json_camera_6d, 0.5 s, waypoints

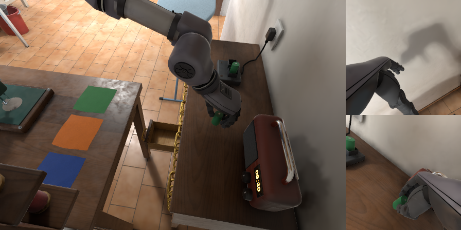R 134 -2 526, -2 57 82, 99 12 -6, 19, tips 15 30 124, 22 63 125, 5 64 125, -12 58 122, -31 59 110. L 330 -824 846, -2 57 82, -99 -14 7, 96, tips 15 12 123, 26 -105 124, 5 -106 125, -16 -106 122, -40 -102 103. Base. Camera 1406, 2 -57 -82
{"right": {"position": [0.134, -0.002, 0.526], "rotation": [0.135, -0.810, 0.570, 0.991, 0.124, -0.058], "gripper": 0.019, "thumb": [0.015, 0.030, 0.124], "index": [0.022, 0.063, 0.125], "middle": [0.005, 0.064, 0.125], "ring": [-0.012, 0.058, 0.122], "little": [-0.031, 0.059, 0.110]}, "left": {"position": [0.330, -0.824, 0.846], "rotation": [-0.153, 0.808, -0.569, -0.988, -0.139, 0.069], "gripper": 0.096, "thumb": [0.015, 0.012, 0.123], "index": [0.026, -0.105, 0.124], "middle": [0.005, -0.106, 0.125], "ring": [-0.016, -0.106, 0.122], "little": [-0.040, -0.102, 0.103]}, "base": [0.000, 0.000, 0.000]}

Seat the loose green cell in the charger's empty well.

{"right": {"position": [0.172, -0.103, 0.548], "rotation": [-0.075, -0.818, 0.570, 0.997, -0.048, 0.063], "gripper": 0.003, "thumb": [0.017, 0.046, 0.119], "index": [0.021, 0.054, 0.122], "middle": [0.005, 0.058, 0.123], "ring": [-0.011, 0.058, 0.122], "little": [-0.030, 0.059, 0.110]}, "left": {"position": [0.331, -0.825, 0.846], "rotation": [-0.153, 0.808, -0.568, -0.988, -0.138, 0.069], "gripper": 0.096, "thumb": [0.015, 0.012, 0.123], "index": [0.026, -0.105, 0.124], "middle": [0.005, -0.106, 0.125], "ring": [-0.016, -0.106, 0.122], "little": [-0.040, -0.102, 0.103]}, "base": [0.000, 0.000, 0.000]}
